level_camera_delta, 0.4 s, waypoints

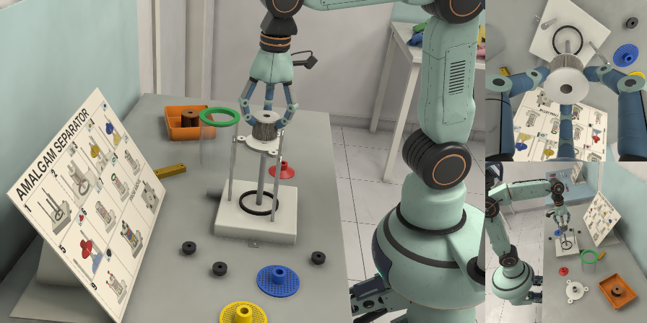R 82 429 921, 0 100 0, -10 0 -99, 48, tips 0 -32 146, 28 16 145, -28 16 146. Base. Camera 685, 4 51 86, 100 -7 0

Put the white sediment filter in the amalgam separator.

R503536498499501499485t500525489i469483483m532481482 B500500500
